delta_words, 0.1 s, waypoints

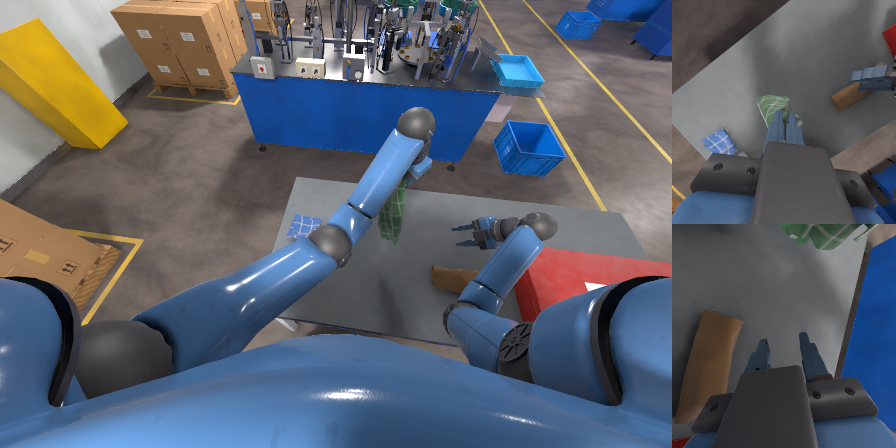R 430 686 378, -43 84 34, -27 -47 84, 43. L 224 509 477, 24 95 21, 59 3 -80, 6. Base. Head 0 58. Camera 1682, 0 85 53, 100 0 0

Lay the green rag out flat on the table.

R near 1 tipleft 1 close 5 L down 1 near 1 close 3 B500500500
